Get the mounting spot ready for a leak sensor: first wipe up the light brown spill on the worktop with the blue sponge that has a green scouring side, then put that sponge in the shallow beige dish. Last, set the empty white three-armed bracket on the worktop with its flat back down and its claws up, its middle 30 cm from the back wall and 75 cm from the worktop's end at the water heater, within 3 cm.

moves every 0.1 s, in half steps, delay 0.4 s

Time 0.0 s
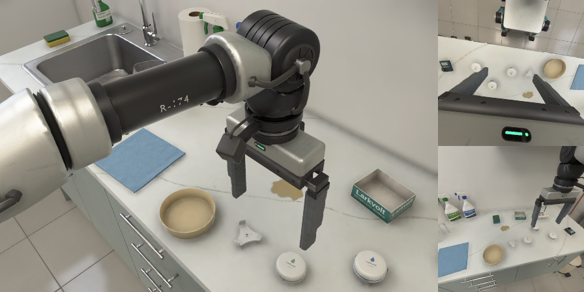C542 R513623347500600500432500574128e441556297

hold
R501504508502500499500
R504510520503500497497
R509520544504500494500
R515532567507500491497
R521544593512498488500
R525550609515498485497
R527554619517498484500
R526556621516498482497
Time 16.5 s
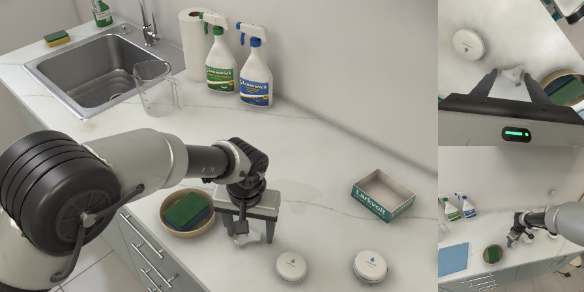C542 R507690386505598517403500526078e456571318

hold
hold
R500502500500500500491
hold
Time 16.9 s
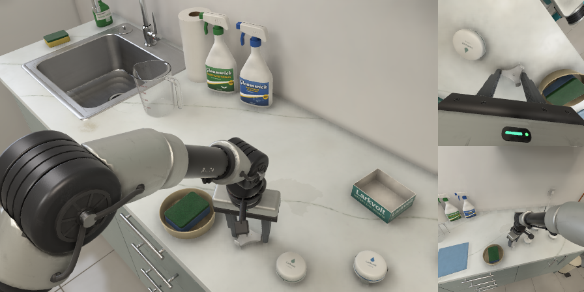C542 R507690386505598517403500526053e456571318

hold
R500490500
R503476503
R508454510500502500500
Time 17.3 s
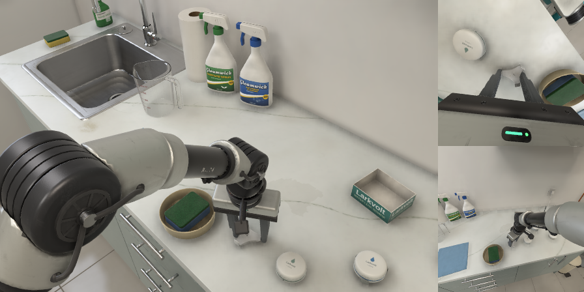C542 R507690386505598517403500526053e456571318

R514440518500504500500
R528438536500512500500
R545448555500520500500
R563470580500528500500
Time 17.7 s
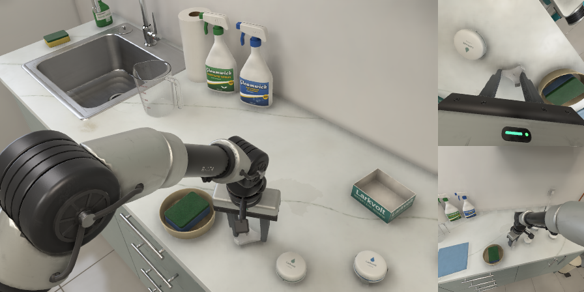C542 R507687386505598517403500526053e456570317

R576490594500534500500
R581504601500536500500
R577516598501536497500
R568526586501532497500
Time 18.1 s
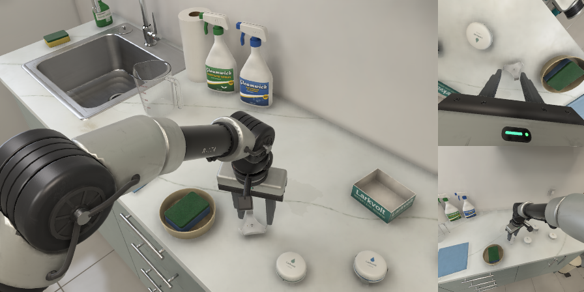C542 R513677393506599516406500534054e457574322

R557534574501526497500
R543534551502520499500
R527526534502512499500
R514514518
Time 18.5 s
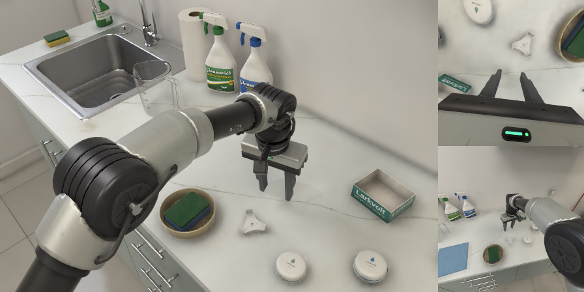C542 R528678413509599514417500556053e465593337

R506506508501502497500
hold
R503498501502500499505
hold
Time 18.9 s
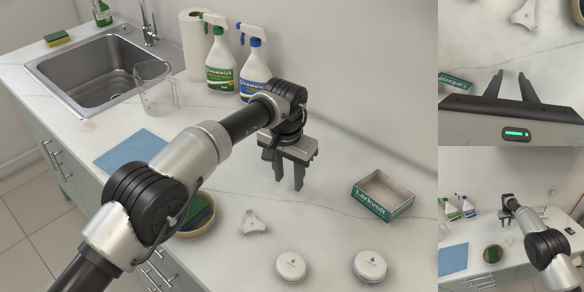C542 R533683420510599513423500563044e469610344

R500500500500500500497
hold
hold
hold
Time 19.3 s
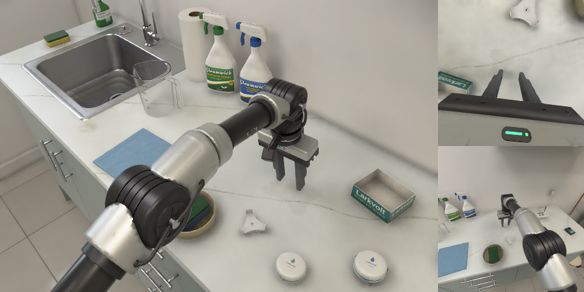C542 R534683420511598513423500564049e469609344

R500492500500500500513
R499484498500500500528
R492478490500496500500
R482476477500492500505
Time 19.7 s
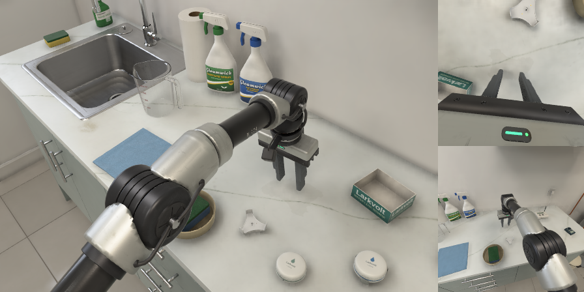C542 R534683420511598513423500564046e469609344

R463480457500486500500
R446486438500480500500
R428494420500474500500
R419496410500472500500
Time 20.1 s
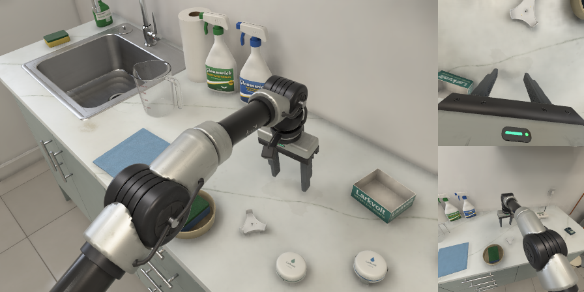C542 R533681419511599513422500563078e468604342

R421500409498472501500
R430500419499474503500
R444502439499480503500
R463502457499486503500
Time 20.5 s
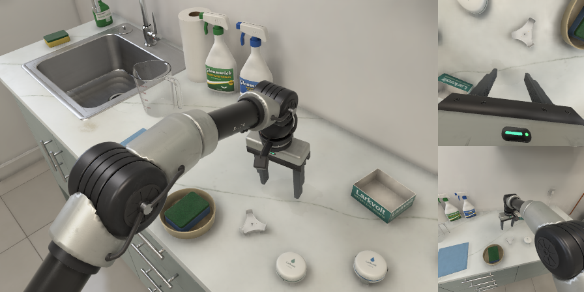C542 R521679406510598516414500550078e460583331

R478502479
R492502490
hold
hold
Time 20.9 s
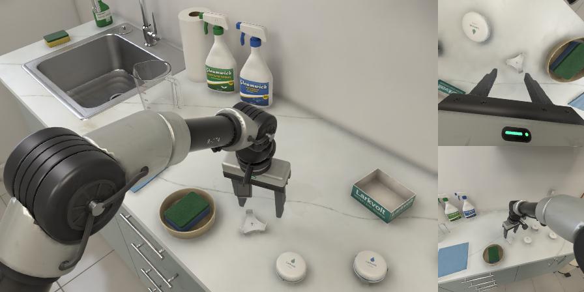C542 R511678395507598517408500539078e455572321

hold
R501508502
R501518502
R502532504500502500500
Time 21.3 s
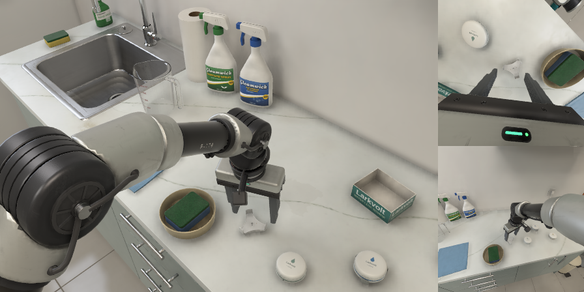C542 R510679393506598516407500537078e455571320

R501544502
R501546502
R502542499
R500528500
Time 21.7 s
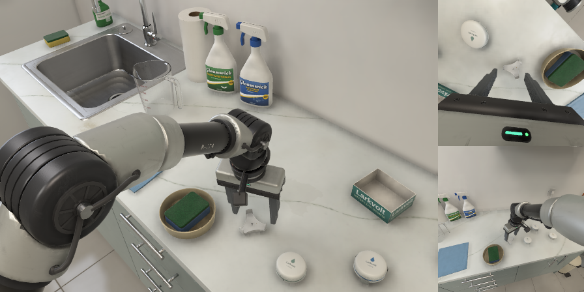C542 R510681393506598516407500537078e455572321

R500516500
R500506500
hold
R500500500500502500468
